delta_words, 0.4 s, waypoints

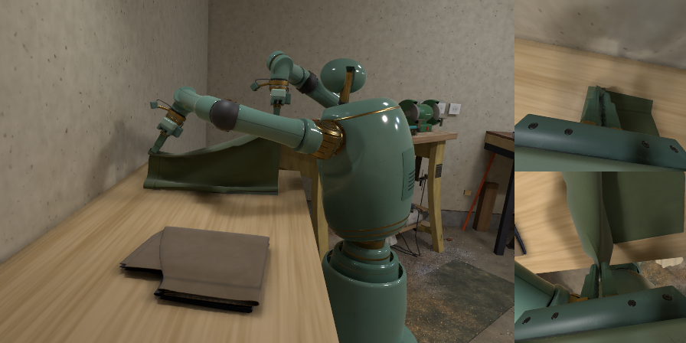R 75 182 1273, 0 99 -15, 3 15 99, 7. L -347 291 1286, -50 86 -12, 3 16 99, 6. Base. Camera 1231, 1 27 96, 100 -6 0

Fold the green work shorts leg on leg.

R up 9 near 13 tipaway 0 open 1 L left 1 up 5 near 7 tipaway 0 open 1 B500500500
